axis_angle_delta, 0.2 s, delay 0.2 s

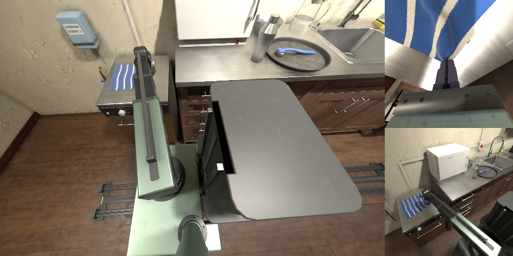R 189 -648 757, 0 1 -100, -65 -76 -1, 3. Base. Camera -49 102 1335, -3 -52 -85, -100 7 0

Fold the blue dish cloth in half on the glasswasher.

position: 5.0 -3.7 0.0; rotation: 0.00 -0.01 1.00 4.0; gripper: 0.5
base: 0.0 0.0 0.0
